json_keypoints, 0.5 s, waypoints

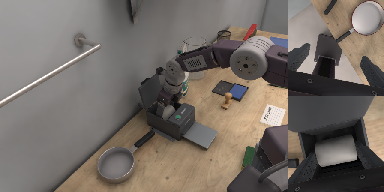R 458 -626 74, 19 -19 -96, -71 -71 0, 80. L 407 -19 420, 0 0 -100, 0 -100 0, 110. Camera 547 62 740, -1 -77 -64, -99 10 -11
{"right": {"points": [435.0, -603.1, 189.4, 493.2, -591.0, 73.8, 422.8, -661.5, 73.9]}, "left": {"points": [407.2, -19.6, 540.3, 407.2, -84.4, 420.2, 407.0, 45.6, 420.5]}}

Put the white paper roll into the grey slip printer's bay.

{"right": {"points": [435.3, -602.9, 185.4, 491.3, -592.9, 69.8, 425.2, -659.2, 69.9]}, "left": {"points": [406.4, -19.4, 540.5, 406.4, -84.2, 420.5, 406.3, 45.8, 420.6]}}
